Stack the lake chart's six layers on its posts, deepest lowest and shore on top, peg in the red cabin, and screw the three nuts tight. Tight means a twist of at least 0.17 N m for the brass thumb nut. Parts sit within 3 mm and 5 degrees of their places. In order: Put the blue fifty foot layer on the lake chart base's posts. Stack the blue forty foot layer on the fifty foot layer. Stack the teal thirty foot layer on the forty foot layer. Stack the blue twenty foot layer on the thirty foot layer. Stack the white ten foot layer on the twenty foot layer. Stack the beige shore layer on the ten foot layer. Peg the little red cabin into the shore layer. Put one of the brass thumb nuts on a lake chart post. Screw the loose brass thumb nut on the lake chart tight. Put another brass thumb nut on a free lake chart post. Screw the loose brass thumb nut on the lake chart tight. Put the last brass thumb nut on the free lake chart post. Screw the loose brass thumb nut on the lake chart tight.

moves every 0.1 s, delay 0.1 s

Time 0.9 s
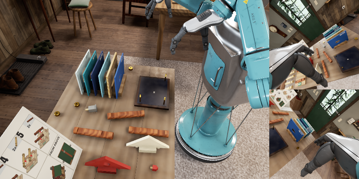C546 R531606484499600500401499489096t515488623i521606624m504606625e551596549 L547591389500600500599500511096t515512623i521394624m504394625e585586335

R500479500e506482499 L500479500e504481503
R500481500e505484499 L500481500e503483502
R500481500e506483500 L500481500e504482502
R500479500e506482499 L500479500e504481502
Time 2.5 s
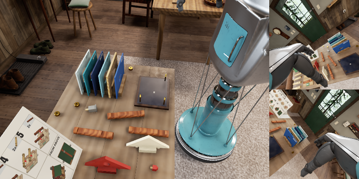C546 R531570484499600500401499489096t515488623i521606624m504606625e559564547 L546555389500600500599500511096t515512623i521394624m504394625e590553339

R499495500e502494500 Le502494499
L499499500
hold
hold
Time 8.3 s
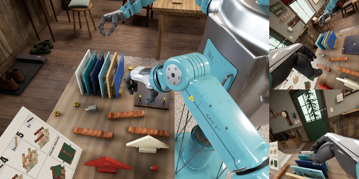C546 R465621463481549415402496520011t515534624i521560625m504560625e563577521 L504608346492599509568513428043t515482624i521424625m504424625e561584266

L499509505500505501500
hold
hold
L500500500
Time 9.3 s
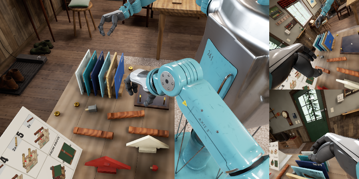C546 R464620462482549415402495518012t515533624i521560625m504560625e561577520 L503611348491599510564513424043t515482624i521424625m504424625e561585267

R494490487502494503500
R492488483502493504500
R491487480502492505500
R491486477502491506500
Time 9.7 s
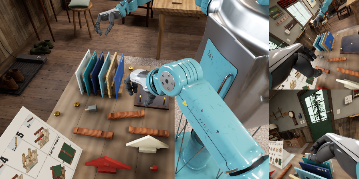C546 R461615453489551415401488506012t515533624i521560625m504560625e556577519 L503611348491599510564513424043t515482624i521424625m504424625e561585267

R491485475502491506500e483506493 Le500499500
R491484473501490507500e482509492
R492485472500490507500e482512491
R491482471499490507500e480514489
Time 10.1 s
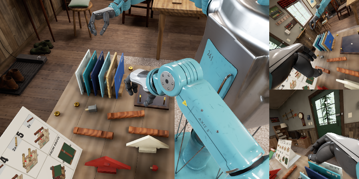C546 R457608443495552415403479493012t515533624i521560625m504560625e548581515 L503611348491599510564513424043t515482624i521424625m504424625e561585267

R492485472499491506500e481517488
R493485475498492506500e484520488
R493486479497493506500e485522487
R493488484496494506500e487524486
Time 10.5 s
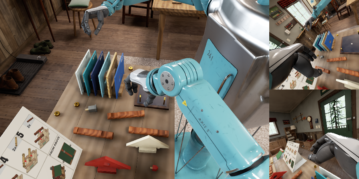C546 R454602432501550413407470481012t515533624i521560625m504560625e540589510 L503611348491599510564513424043t515482624i521424625m504424625e561585267

R492491489495496505500e491527486
R492495496494498503500e493530485
R491499503493500502500e497531485
R491503511493503501500e501532486
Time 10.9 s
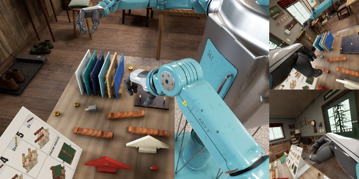C546 R450599431502541409409462481012t515533624i521560625m504560625e537601504 L503610348491599510564513424043t515482624i521424625m504424625e561585267

R491508518493505500500e505532486
R492515524493506498500e508532486
R493521530493508496500e511531487
R496526534494509494500e515531487
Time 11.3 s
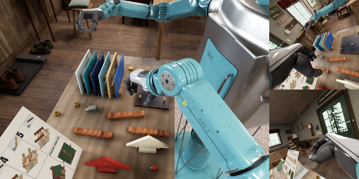C546 R447605440495533406407464493012t515533624i521560625m504560625e541615498 L503611348491599510564513424043t515482624i521424625m504424625e561585267

R499530538494509494500e517528488
R502535540494510493500e519526489
R506538540495510492500e520524489
R509539539496510491500e521521490
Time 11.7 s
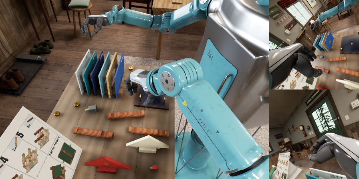C546 R448620457484526405404474509012t515533624i521560625m504560625e549627493 L503611348491599510564513424043t515482624i521424625m504424625e561585267

R512538538496510491500e520518492
R515536535496509492500e520515493
R516534531497508492500e518512493
R515530526497507493500e516510494
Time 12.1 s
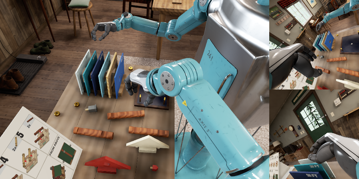C546 R454635473474523406404488524012t515533624i521560625m504560625e557634489 L503610348491599510564513424043t515482624i521424625m504424625e561585267

R514526521498506494500e513508496
R512520517499504495500e511506497
R509514512499503497500e507504498
R505508506499502498500e504502498
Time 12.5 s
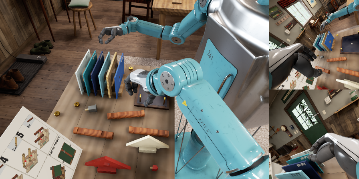C546 R459644480469522408405495531012t515533624i521560625m504560625e562636488 L503611348491599510564513424043t515482624i521424625m504424625e561585267

R502503502
hold
hold
hold
R499511495 L498512506501507500500
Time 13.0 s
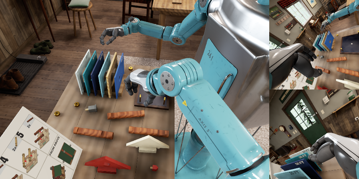C546 R459645481468522408405496532012t515533624i521560625m504560625e562637487 L503611348491599510564513424043t515482624i521424625m504424625e561585267

R498523490 L496525513502514500500
R497531486 L494535518502519501500
R497533485 L494539520502520501500
R498528486 L496534518502518501500
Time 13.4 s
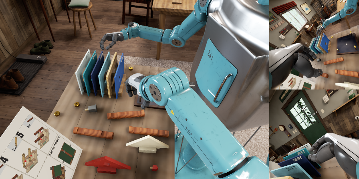C546 R458657475468522408405496532012t515533624i521560625m504560625e560639482 L501624355494599514543516411043t515482624i521424625m504424625e557593271

R498519488 L497525513502514501500
R499510492501500500500 L498513507501507501500
L499504502
R500500500
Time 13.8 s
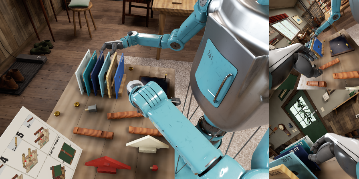C546 R458663472468522408405496532012t515533624i521560625m504560625e559640479 L501631359495598517531518407043t515482624i521424625m504424625e555598275

L500500500500500500500
L500500500
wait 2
R499500492
R497500484
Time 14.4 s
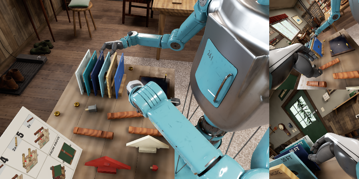C546 R457663471468523408405496532012t515533624i521560625m504560625e559641478 L501631359495598517531518406043t515482624i521424625m504424625e555598275

R497501481499500500500
R498500484
R499500491
hold
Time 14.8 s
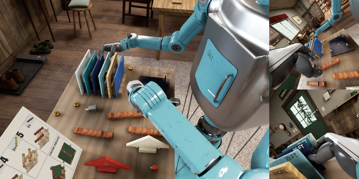C546 R456663465468522408405496532012t515533624i521560625m504560625e560642475 L501631359495598517531518406043t515482624i521424625m504424625e555598275

hold
R500500500500498500500t500502500i500498500m500498500
R499500500500497499500t500504500i500496500m500495500
R499500500500497499500
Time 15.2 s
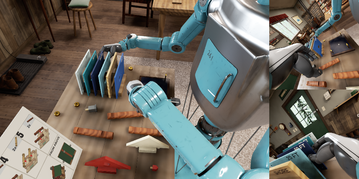C546 R456663464470522407405497530009t515535624i521558625m504558625e559642476 L501631359495598517531518407043t515482624i521424625m504424625e555598275

R499500500500497499500t500504500i500495500m500495500
R499500500500496499500t500504500i500495500m500495500
R500500500500496499500t500499500i500495500m500501500
R499500500500497500500t500507498i499496499m500497499
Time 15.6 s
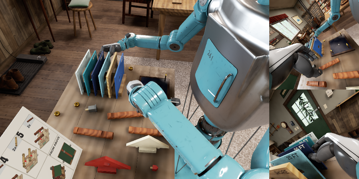C546 R456663464476522406403498525004t515536625i521554626m504555626e556640478 L501631359495598517531518407043t515482624i521424625m504424625e555598275

R499501499500497499500t502522491i499488494m501493496
Rt505535482i498480489m501488494
R500500500t505537479i498477487m501487493
Rt505536480
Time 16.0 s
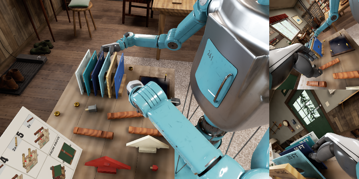C546 R456663464478522405402499522000t515539623i521553625m505554625e554639478 L501631359495598517531518407043t515482624i521424625m504424625e555598275

Rm500486493
Rt506535481i498476487
hold
hold
hold
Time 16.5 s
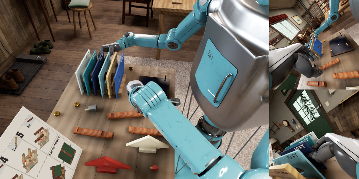C546 R456663464478522405402499522000t516539624i520553625m505554625e554639478 L501631359495598517531518406043t515482624i521424625m504424625e555598275

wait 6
R500485500510499499500
R500468499520499497500
R501456498528500496500
R501452496532500496500
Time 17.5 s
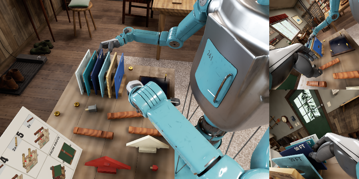C546 R456655464480542411402498521000t516539624i520553625m505554625e560636487 L501631359495598517531518406043t515482624i521424625m504424625e555598275

R500453494534500496500
R499455494533500495500
R499451495529500496500
R499445497523500497500
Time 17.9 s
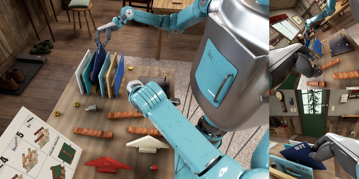C546 R456636463484580442402494519000t516539624i520553625m505553625e554620502 L501631359495598517531518407043t515482624i521424625m504424625e555598275

R500436499513500498500
R500429500
R500426500
R502429500498500499500
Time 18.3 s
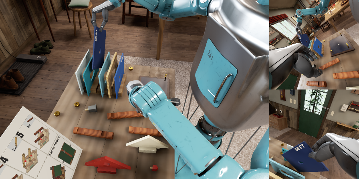C546 R456608463486589457402493518000t516539624i520553625m505553625e541605505 L501631359495598517531517406043t515482624i521424625m504424625e555598275

R510447499492504491500
R520471497486508482500
R528499496480511474500
R534520496476513469500e516502511
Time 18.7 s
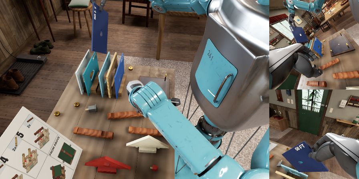C546 R463590462498583445404514526000t517539624i520553625m505553625e535598504 L501631359495598517531518406043t515482624i521424625m504424625e555598275

R537532496474513467500e531502521
R539535496475513467500e535510518
R540541494476513469500e535526508
R542546492478512471500e538539500
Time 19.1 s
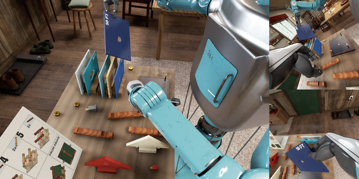C546 R480602459517553417430565528000t517539624i520553625m505552625e549603510 L501631359495598517531518407043t515482624i521424625m504424625e555598275

R544551492479511472500
R546555493479511473500
R547557492480511474500
R547556491481511475500
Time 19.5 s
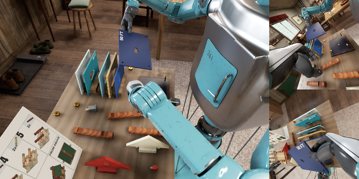C546 R498623454515517403466593511000t517538624i520553625m505552624e570623505 L501631359495598517531518407043t515482624i521424625m504424625e555598275

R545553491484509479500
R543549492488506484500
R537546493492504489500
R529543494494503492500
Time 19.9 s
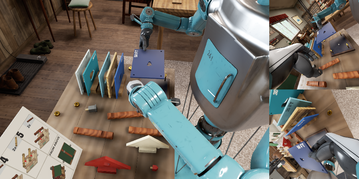C546 R517644450504492400494599492000t518538624i520553625m505552624e592632495 L501631359495598517531518407043t515482624i521424625m504424625e555598275

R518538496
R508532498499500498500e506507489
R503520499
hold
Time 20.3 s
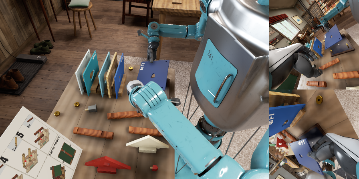C546 R524659449501487401499599487000t524540623i520553625m505547622e596635490 L501631359495598517531518407043t515482624i521424625m504424625e555598275

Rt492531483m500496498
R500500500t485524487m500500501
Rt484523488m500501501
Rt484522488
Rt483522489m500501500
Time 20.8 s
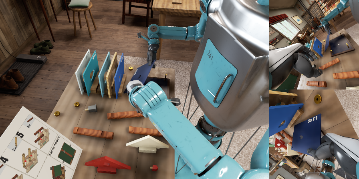C546 R524660449501487401499599487000t529545621i519555625m505546622e596635490 L501631359495598517531518407043t515482624i521424625m504424625e555598275

Rt483521489i500476487m500501500
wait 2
R495506499497502505500
R491512497495503511500
R490514497495503513500
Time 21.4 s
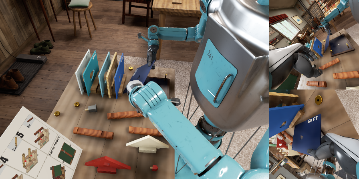C546 R522662448500484401491598484000t529545621i519554625m505546622e596637487 L501631359495598517531518406043t515482624i521424625m504424625e555598275

R492512497495503511500
R495507498497503507500
hold
hold
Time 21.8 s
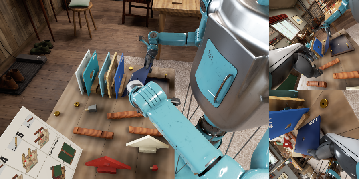C546 R520665448500479402480596480000t530545621i519554625m505546622e596639484 L501631359495598517531518406043t515482624i521424625m504424625e555598275

hold
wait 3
R497504500501500499500
R496507500503500498500
R497509500
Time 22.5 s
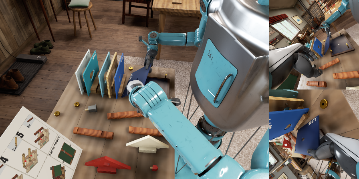C546 R519667448500481402481597482000t530545622i519554625m505546622e595639484 L501631359495598517531518407043t515482624i521424625m504424625e555598275

R498509500
R499506500500501499500
hold
hold
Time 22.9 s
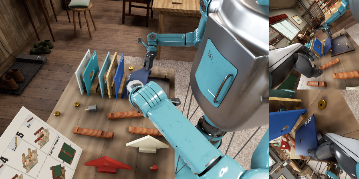C546 R519669448500482402482597482000t529544622i519553625m505546622e594640484 L501631359495598517531518407043t515482624i521424625m504424625e555598275

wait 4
R499493500
R499486500
R499489500
hold
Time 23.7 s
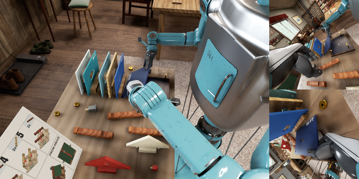C546 R519666448499482402482597483000t529545622i519554625m505546622e595639485 L501631359495598517531518407043t515482624i521424625m504424625e555598275

R500499500
hold
hold
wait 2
R499498500499500502500
